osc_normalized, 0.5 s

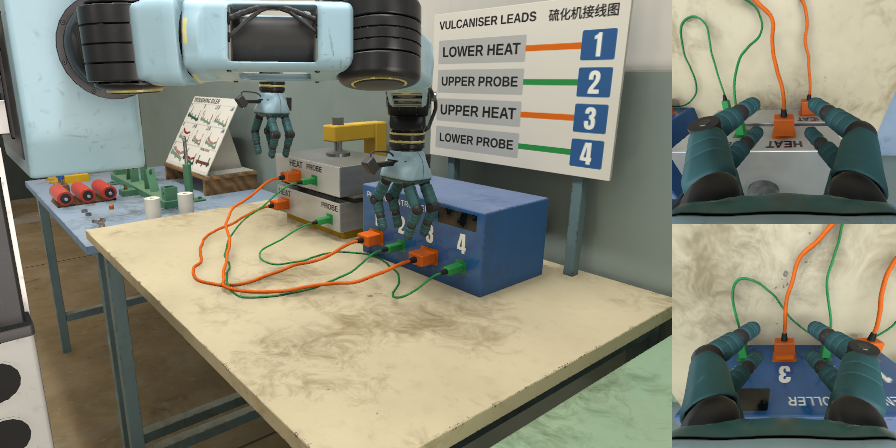R 516 -206 114, -3 0 -100, -1 100 0, 48, tips 19 -32 131, 19 32 131, -19 33 131, -19 -32 131. L 517 253 199, -5 1 -100, 1 100 0, 49, tips 19 32 131, 19 -32 131, -19 -32 131, -19 32 131. Base. Camera -110 -878 375, 56 78 -27, 81 -59 -1

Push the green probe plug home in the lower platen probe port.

[0.000, 0.000, 0.000, 0.000, 0.000, 0.000, 0.13, 0.000, 0.000, 0.000, 0.000, 0.000, 0.000, 0.000, 0.000, 0.000, 0.000, 0.000, 0.000, 0.003, -0.415, -0.022, 0.042, -0.035, 0.016, 0.34, 0.000, -0.019, 0.000, 0.000, 0.027, 0.000, 0.000, 0.033, 0.001, 0.000, -0.029, 0.000, 0.000, 0.000, 0.000]
